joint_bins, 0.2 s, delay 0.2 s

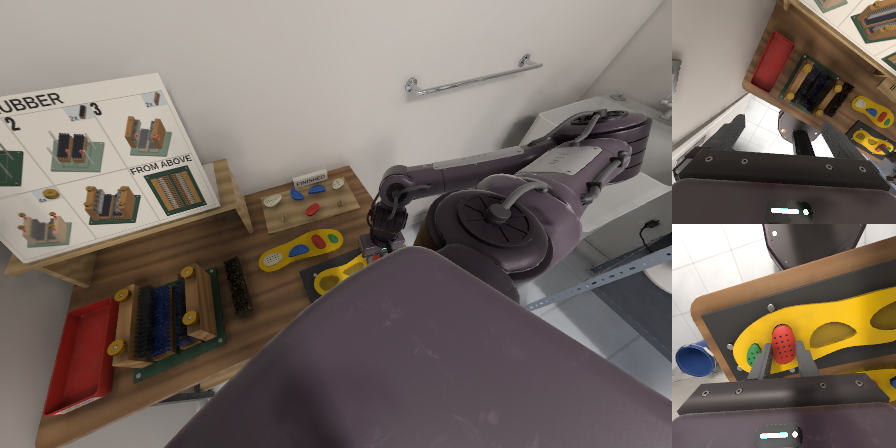R joints 87 107 -121 136 -64 -24 -32, 212 -364 839, 0 -1 -100, 57 82 -1, 32. L joints 148 22 -140 80 -84 54 127, 523 232 1221, 0 0 -100, 0 -100 0, 110. Torso joints 746. Base. Head -49 54. Camera 102 -56 1446, 38 -44 -82, -75 -66 0

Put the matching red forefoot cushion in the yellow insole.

128 127 128 128 128 128 128 62 128 128 128 128 128 128 128 255 128 128 128 128 128 128
